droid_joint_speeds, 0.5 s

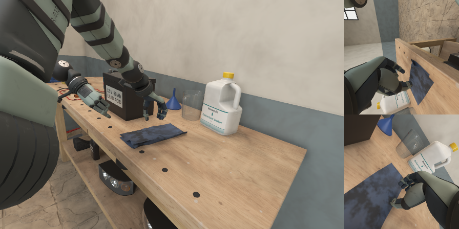R joints 143 -8 -12 101 14 -18 42, 558 -326 969, -1 0 -100, 63 -78 -1, 40, tips 13 13 104, 17 65 105, 3 66 105, -11 66 102. L joints 113 4 55 75 -5 -41 -130, 510 -160 984, 38 -53 -76, 78 62 -4, 16, tips 13 -19 104, 13 -59 105, 5 -36 63, -8 -34 56. Torso joints 682. Camera -51 -383 1216, 94 -2 -35, 1 -100 9

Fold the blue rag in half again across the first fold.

[0.00, 0.00, 0.00, 0.00, 0.00, 0.00, 0.00, 0.50, 0.000, 0.000, 0.000, 0.000, 0.000, 0.000, 0.000, 0.000, 0.000, 0.000, 0.000, 0.000, -0.43, -0.33, -0.05, -0.82, -0.27, -0.58, -0.37, 0.80, 0.000, 0.000, 0.000, 0.000, 0.000, 0.000, 0.000, 0.000, 0.000, 0.000, 0.000, 0.000, 0.000]
